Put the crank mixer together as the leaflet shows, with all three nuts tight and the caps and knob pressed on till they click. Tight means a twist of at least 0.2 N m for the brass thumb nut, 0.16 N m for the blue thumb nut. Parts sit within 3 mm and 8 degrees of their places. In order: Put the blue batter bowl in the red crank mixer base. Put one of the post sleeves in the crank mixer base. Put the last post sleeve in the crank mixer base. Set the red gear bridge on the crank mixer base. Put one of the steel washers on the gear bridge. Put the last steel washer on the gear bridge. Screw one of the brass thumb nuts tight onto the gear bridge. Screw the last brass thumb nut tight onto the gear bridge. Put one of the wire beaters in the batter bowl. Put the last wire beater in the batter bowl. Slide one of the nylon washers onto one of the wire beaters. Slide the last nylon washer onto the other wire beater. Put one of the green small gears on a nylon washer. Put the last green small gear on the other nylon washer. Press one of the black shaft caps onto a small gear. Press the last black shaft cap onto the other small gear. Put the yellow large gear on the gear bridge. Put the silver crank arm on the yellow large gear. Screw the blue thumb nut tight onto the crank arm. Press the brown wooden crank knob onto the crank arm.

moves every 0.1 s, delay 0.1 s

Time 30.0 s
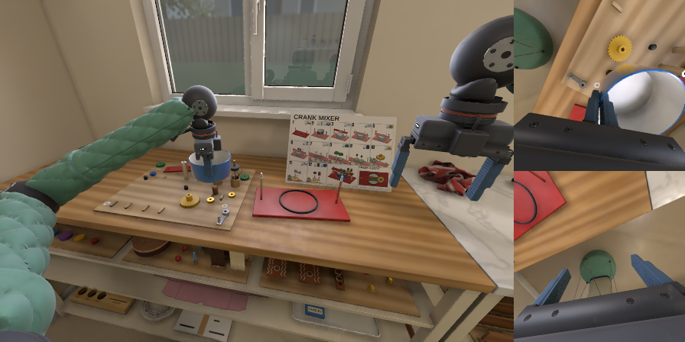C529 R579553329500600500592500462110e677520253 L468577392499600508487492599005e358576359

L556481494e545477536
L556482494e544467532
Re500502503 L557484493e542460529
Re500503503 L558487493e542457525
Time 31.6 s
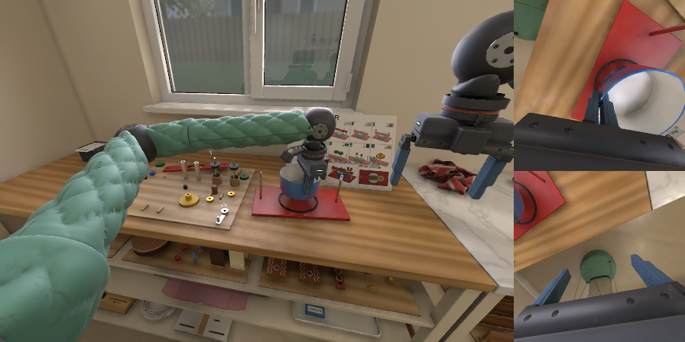C529 R579552329500600500592500462110e676519252 L538594384499600508487492599005e414552386

L500502499
hold
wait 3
L498498500
hold
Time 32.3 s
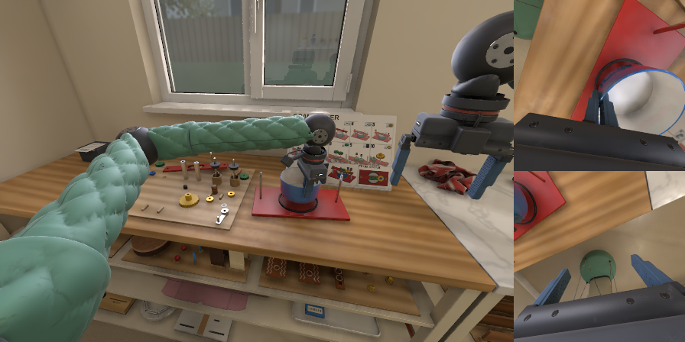C529 R579553329500600500592500462110e676519252 L538595385499600508487492599005e413553386

hold
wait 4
L499505499
L499511499e503506501
L498513499e502506500
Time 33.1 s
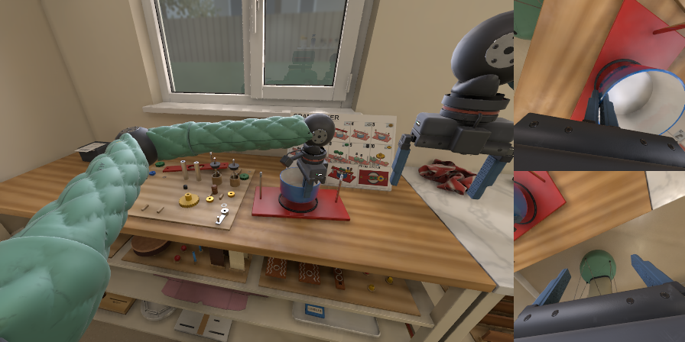C529 R579553329500600500592500462110e676519253 L538596385499600508487492599005e413554386

L498509499501499500500
L498506499
hold
hold
